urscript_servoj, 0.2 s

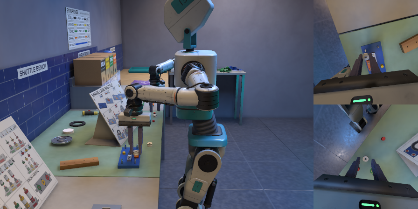R joints 82 76 -94 138 -100 84 118, 296 -279 50, 0 0 -100, 82 57 0, 44. L joints 114 105 -118 126 -97 90 -67, 281 446 64, 0 -1 -100, 100 2 0, 25. Torso joints 386. Base. Camera 43 1615 565, 12 -96 -24, -99 -12 -1
servoj([1.4256, 1.3211, -1.6364, 2.4152, -1.7495, 1.4623, 2.0636]) # right
rq_move(167) # right
servoj([1.9864, 1.8272, -2.0560, 2.1934, -1.6882, 1.5629, -1.1626]) # left
rq_move(206) # left
set_torso([0.386])
set_base([0.000, 0.000, 0.0000])

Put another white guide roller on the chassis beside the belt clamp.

servoj([1.4258, 1.3209, -1.6365, 2.4160, -1.7500, 1.4631, 2.0645]) # right
servoj([1.9720, 1.8354, -2.0466, 2.1569, -1.6985, 1.5592, -1.1713]) # left
rq_move(255) # left
set_base([0.000, 0.000, -0.0001])
